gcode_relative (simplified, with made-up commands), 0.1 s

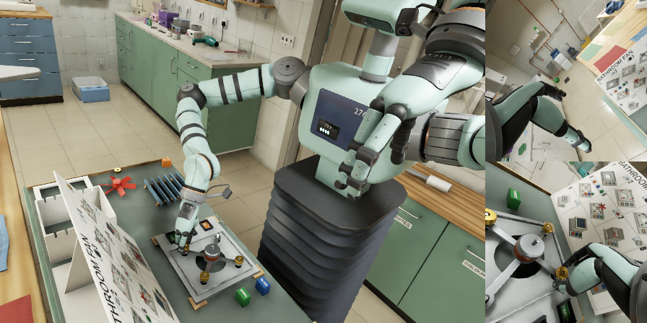R 462 -117 903, -1 -2 -100, 85 52 -1, 13, tips 13 22 104, 14 59 106, 6 38 52. L 511 267 1368, 0 0 -100, -100 0 0, 81, tips 13 10 103, 18 -89 104, 3 -90 105. Base. Camera 797 367 1512, -62 -60 -51, -75 65 14

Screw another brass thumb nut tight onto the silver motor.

T1 G91 G1 X0.3 Y0.8 Z0.4 A0.0 B0.2 C8.7 S13.4
